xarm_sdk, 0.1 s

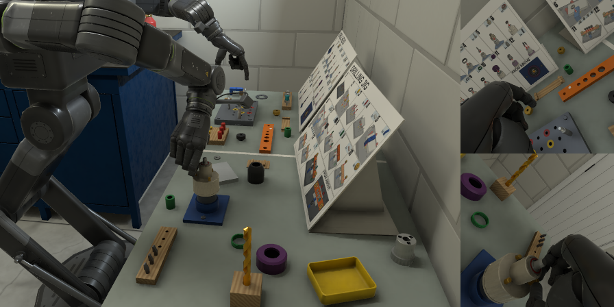R 405 -255 897, -18 -16 -97, 5 -99 15, 0, tips 18 36 106, 19 54 108, 6 44 68, -10 41 60, -22 40 54. L 430 271 971, 0 0 -100, -100 0 0, 59, tips 15 4 124, 16 -97 125, 6 -43 75, -10 -40 66, -21 -39 60. Base. Camera 589 -980 1334, -12 88 -46, 99 13 -1
right.set_servo_cartesian([405.3, -255.4, 896.9, 171.2, 10.6, 1.2])
right.set_gripper_position(0)
right.move_thumb(17.7, 36.1, 106.2)
right.move_index(18.8, 54.0, 108.3)
right.move_middle(6.4, 43.9, 67.7)
right.move_ring(-10.2, 41.2, 59.6)
right.move_little(-21.9, 40.3, 54.1)
left.set_servo_cartesian([429.6, 271.5, 971.4, 179.9, -0.1, -90.0])
left.set_gripper_position(526)
left.move_thumb(15.3, 4.4, 124.3)
left.move_index(15.5, -96.8, 125.2)
left.move_middle(6.3, -43.1, 74.6)
left.move_ring(-10.3, -40.5, 65.9)
left.move_little(-21.1, -39.1, 60.4)
base.move(0.0, 0.0, 0.0)

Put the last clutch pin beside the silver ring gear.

right.set_gripper_position(8)
right.move_thumb(18.3, 33.5, 106.2)
right.move_index(18.8, 56.5, 107.7)
right.move_middle(6.4, 43.9, 67.6)
right.move_ring(-10.3, 41.2, 59.6)
right.move_little(-21.6, 40.4, 54.2)
left.set_servo_cartesian([429.5, 271.3, 971.4, 180.0, 0.0, -90.0])
left.set_gripper_position(402)
left.move_thumb(15.3, -5.8, 121.2)
left.move_index(15.5, -84.7, 116.6)
left.move_middle(6.3, -43.1, 74.4)
left.move_ring(-10.4, -40.5, 65.9)
left.move_little(-20.6, -39.1, 59.8)
